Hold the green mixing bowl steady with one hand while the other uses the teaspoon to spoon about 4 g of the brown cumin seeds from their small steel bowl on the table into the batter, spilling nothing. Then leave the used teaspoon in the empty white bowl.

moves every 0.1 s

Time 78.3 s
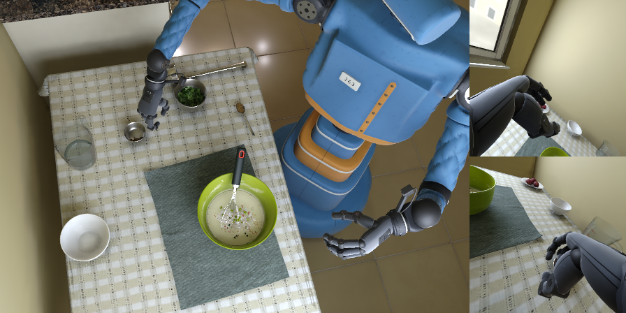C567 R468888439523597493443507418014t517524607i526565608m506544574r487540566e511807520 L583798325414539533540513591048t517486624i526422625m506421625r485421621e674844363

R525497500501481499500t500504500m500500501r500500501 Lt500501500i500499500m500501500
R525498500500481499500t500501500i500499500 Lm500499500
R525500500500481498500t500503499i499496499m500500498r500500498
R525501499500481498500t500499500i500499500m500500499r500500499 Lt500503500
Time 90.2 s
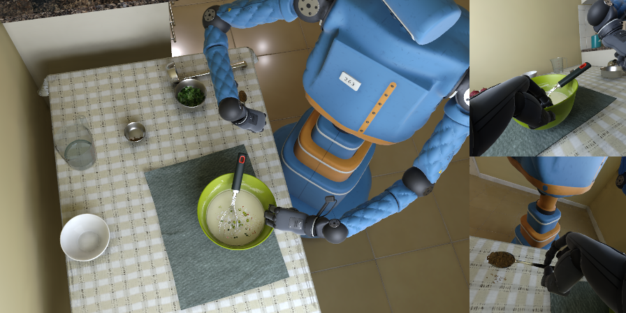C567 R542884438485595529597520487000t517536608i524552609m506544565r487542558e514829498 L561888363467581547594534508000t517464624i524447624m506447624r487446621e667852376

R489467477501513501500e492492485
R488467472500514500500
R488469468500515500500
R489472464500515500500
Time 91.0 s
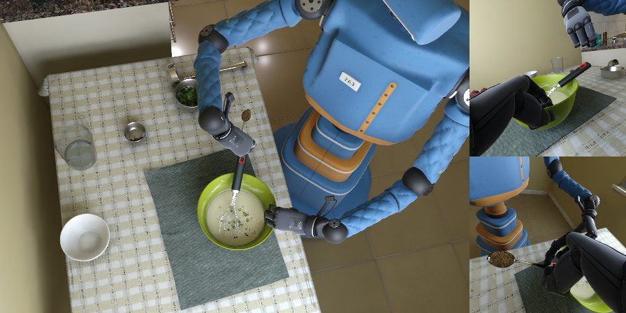C567 R532862407500594534581520445000t517536608i524552609m506544565r487542558e512825476 L561888363467581547594534508000t517464624i524447624m506447624r487446622e667852376

R488492451499518501500
R488496452499517501500
R489500453499517501500 Lr500504498
R490504455500517501500
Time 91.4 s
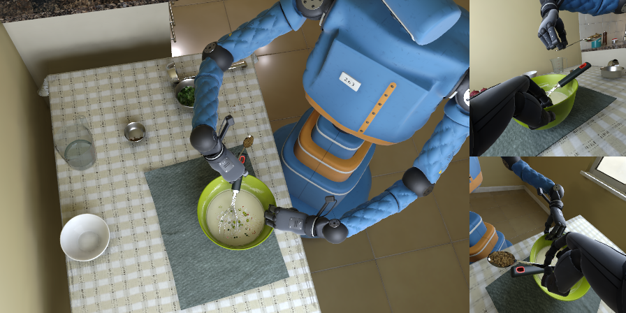C567 R527860385509594533563520425000t517536608i524552609m506544565r487542558e515824459 L561888363467581547594534508000t517464624i524447624m506447624r487446622e667852376

R491508459500517501500 Lm500502499
R491511462499516501500 Lr500503499
R492513467499515501500
R493514471499515501500
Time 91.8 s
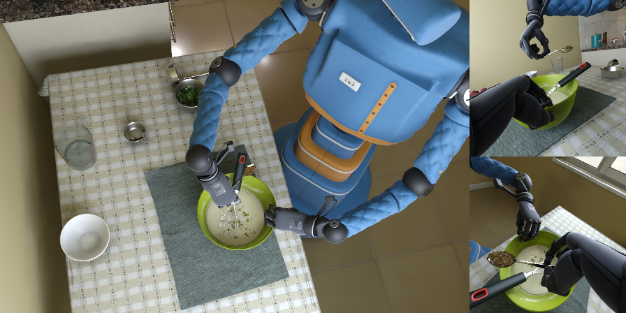C567 R524864367517594530543521412000t517536608i524552609m506544565r487542558e520822447 L561888363467581547594534508000t517464624i524447624m506447624r487446622e667852376

R493516476499514501500
R494516480499512502500
R495516484499511502500 Lr500504498
R496515488499510501500
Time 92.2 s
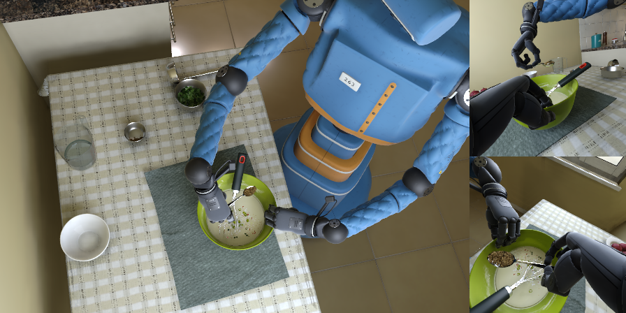C567 R522871357521594526525521405000t517536608i524552609m506544565r487542558e525822441 L561888363467581547594534508000t517464624i524447624m506447624r487446622e667852376

R497513492500509500500
R498511495500507500500 Lr500503499
R498509497499506501500
R499507498499505501500
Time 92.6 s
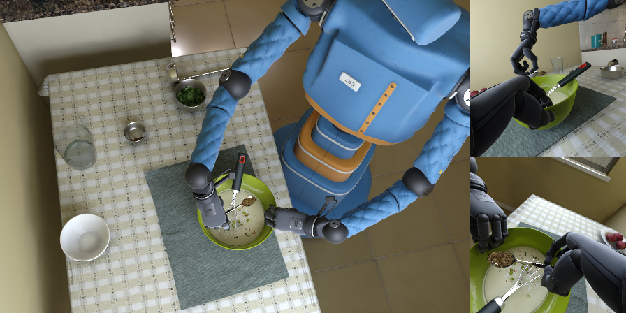C567 R520877354524594523514520403000t517536608i524552609m506544565r487542558e527823439 L561888363467581547594534508000t517464624i524447624m506447624r487446622e667852376

R500502499499503503500
R501497499498502506500
R501492500496501510500
R501490501494500514500
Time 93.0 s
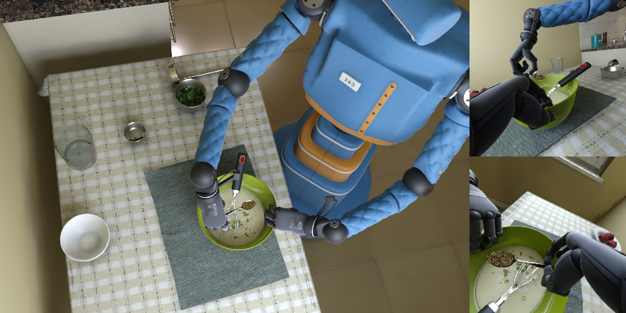C567 R520877353517597519509518402000t517536608i524552609m506544565r487542558e526825442 L561888363467581548594534508000t517464624i524447624m506447624r487446622e667852376

R502489501493500516500e490504518 L501499501
R504490501493500517500
R505490501493499517500
R505492501493499517500 Lr500504498
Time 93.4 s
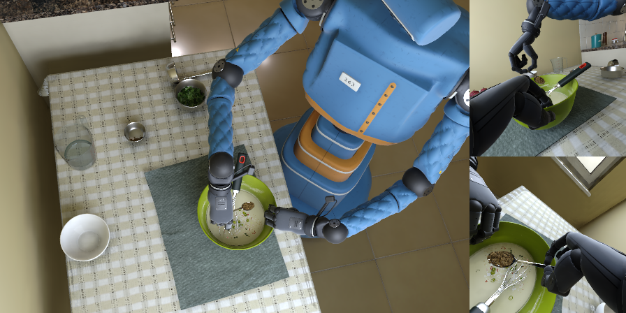C567 R520873353492599507506508401000t517536608i524552609m506544565r487542558e522827450 L561888363466581547594534508000t517464624i524447624m506447624r487446622e667852376

R506493501493500517500
R507494501493500517500
R507494502493500518500 Lr500503499
R508495502494500518500
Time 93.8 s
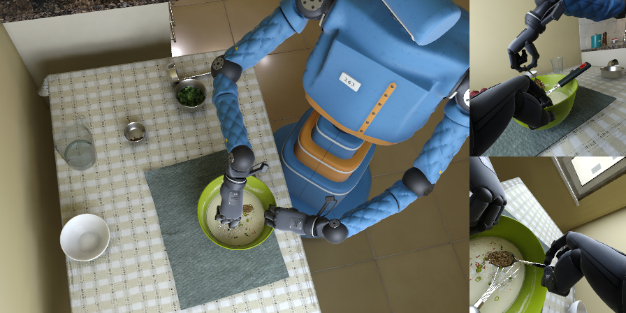C567 R521871353469595497505499400000t517536608i524552609m506544565r487542558e521831455 L561888363467581548594534508000t517464624i524447624m506448623r487446621e667852376

R509495503494500517500
R510494503493500517500
R511494504493500518500
R512493504493500518500
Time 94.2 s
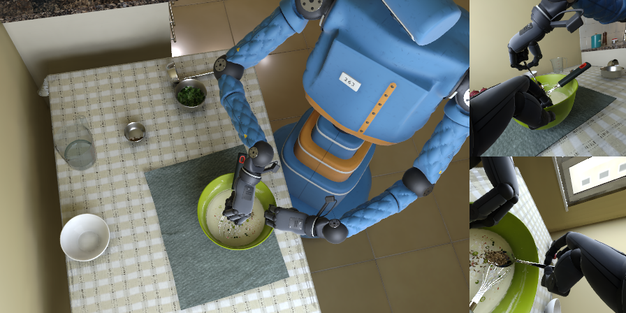C567 R524869354446583487507489401000t517536608i524552609m506544565r487542558e523835458 L561888363467581547594534508000t517464624i524447624m506448623r487446621e667852376

R512493504493500518500
R512493505493500518500
R512494505494500517500
R512495505494500515500
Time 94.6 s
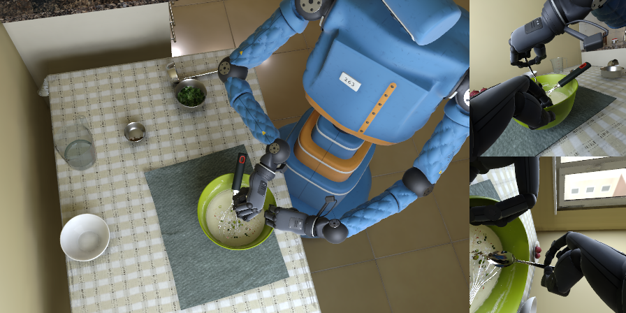C567 R528865355424562478512479403000t517536608i524552609m506544565r487542558e527840460 L561888363467581547594534508000t517464624i524447624m506448623r487446621e667852376

R510495504495500511500
R507496503497500507500
R503497501499500504500
R501499501
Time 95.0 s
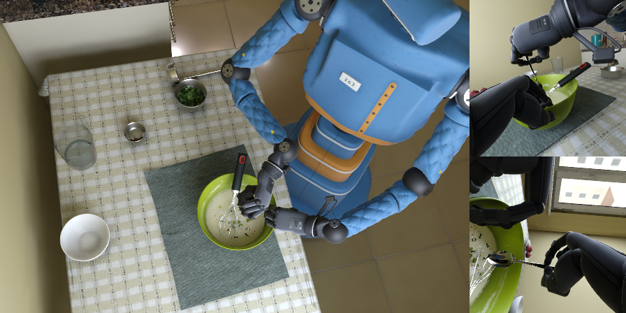C567 R531864356418551475514475404000t517536608i524552609m506544565r487542558e529842460 L561888363466581547594534508000t517464623i524447624m506447624r487446622e667852376

hold
hold
hold
hold
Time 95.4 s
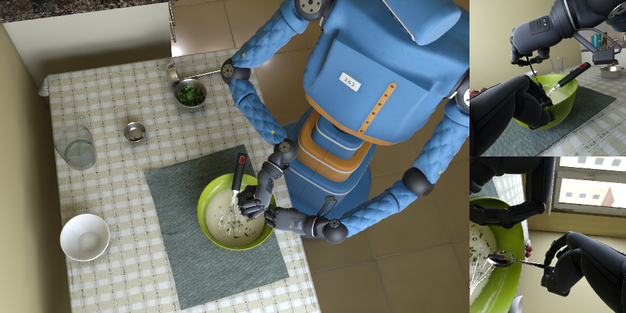C567 R531864357418551475514476404000t517536608i524552609m506544565r487542558e529842460 L561888363466581547594534508000t517464623i524447624m506447624r487446622e667852376

hold
R500499501
hold
hold
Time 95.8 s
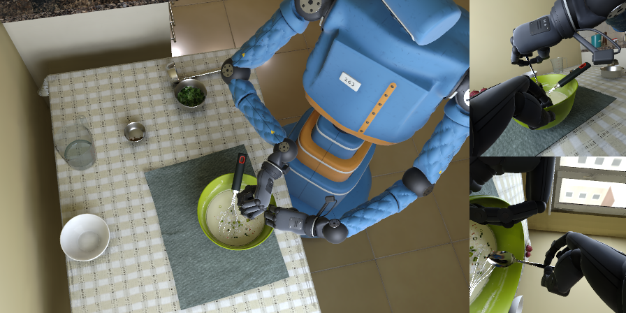C567 R531864357418551475514476404000t517536608i524552609m506544565r487542558e529842461 L561888363466581547594534508000t517464623i524447624m506447624r487446622e667852376

hold
R499493501 Lt500497500i500501500m500501500r500502499
R496487501e494493498 Lt500501500i500501500m500501500r500501500
R489480501499502499500e491490498 Li500499500m500499500r500499500
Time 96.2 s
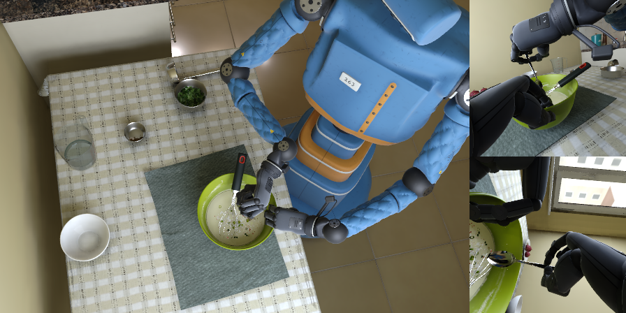C567 R530862357418551475514476404000t517536608i524552609m506544565r487542558e528841461 L561888363466581547594534508000t517464624i524447624m506447624r487446622e667852376

R481477503498504498500e490490500 Lt500501500i500498500m500498500r500498500
R472477506497506496500e489489504 Lt500502500i500497500m500497500r500497500
R464478508496509494500e488489506 Lt500503500i500497500m500497500r500497500
R457482511495511492500 L502496501t500508500i501490500m500490500r499490499
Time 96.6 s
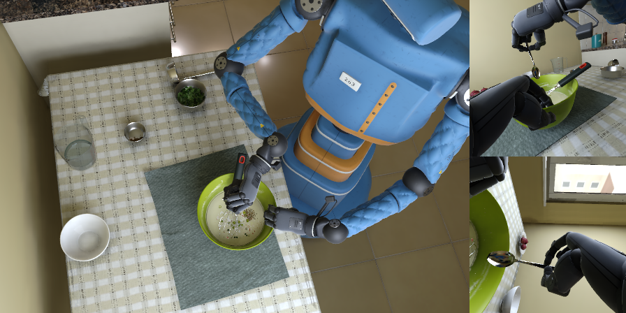C567 R518852358419555480504471404000t517536608i524552609m506544565r487542558e523836462 L561888363466581547594534508006t517467624i524444624m506444624r487442622e667852376

R454488513494513492500 L503493501t500513499i501486500m500485500r499485500
R452491515494513493500 L505488501t500516500i501484501m500482501r498483500
R452493515494513493500 L507484501t500512500i501485501m500486501r499488500
R452494514494513493500e492491506 L509479501i501491500r499493499
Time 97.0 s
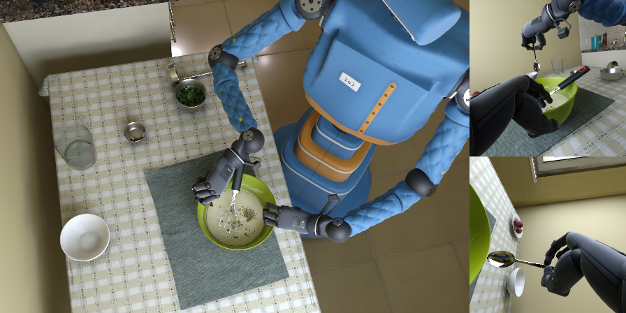C567 R499849363423563490484465408000t517536608i524552609m506544565r487542558e519834467 L563885363466581547594534508036t517481624i526428625m506427624r485426622e669852375

R452496514494513494500 L511476501m500496500
R451496515494513495500 L514472500
R452497515494512495500 L516469498
R452496515494512495500 L519468493
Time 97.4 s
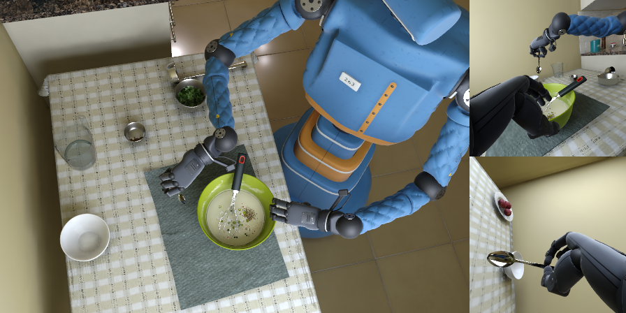C567 R477848369428570499463460416000t517536608i524552609m506544565r487542558e516830469 L567874363466582547594534508047t517485624i526422625m506421625r485421621e676852372

R452497515494512496500 L522468486
R452497515494512496500e495490494 L525471478
R453497514495512496500 L526475473
R459496512495510497500 L524480472
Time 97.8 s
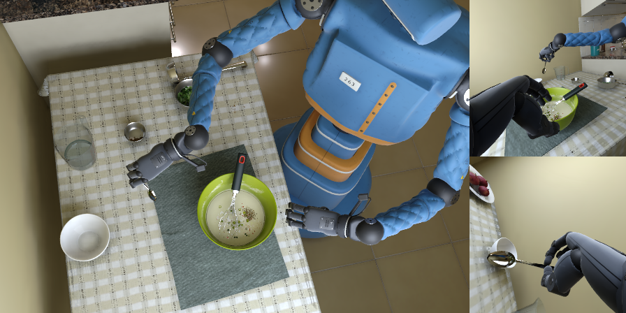C567 R452848375435576506443457430000t517536608i524552609m506544565r487542558e514826467 L579860354466582547594534508047t517485624i526422625m506421625r485421621e683848366

R467497510496508498500 L520483475
R477496508497506498500 L515488482
R486496506498504499500 L510492489
R494498504 L505495495
